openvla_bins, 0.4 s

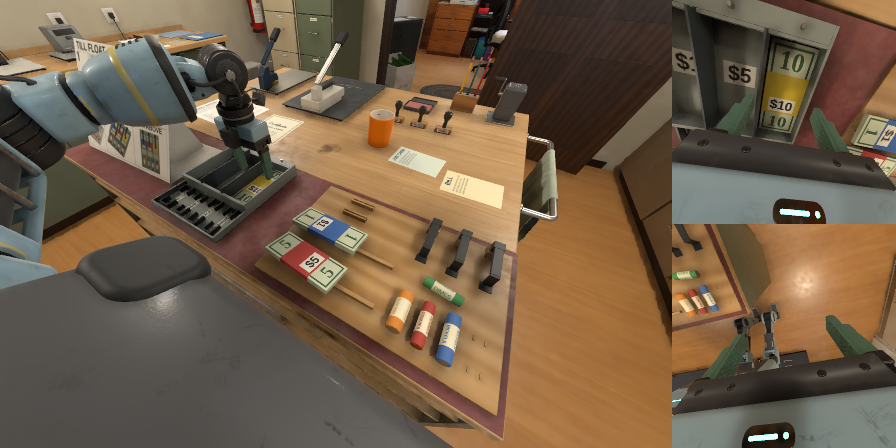R 349 138 64, 0 66 75, 85 39 -35, 110. L -200 -137 557, 1 67 75, 86 38 -35, 78. Base. Head 32 49. Camera 396, 0 -66 -75

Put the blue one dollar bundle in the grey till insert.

128 128 128 128 128 128 255 140 128 114 124 151 151 181 128 128 128 128 128
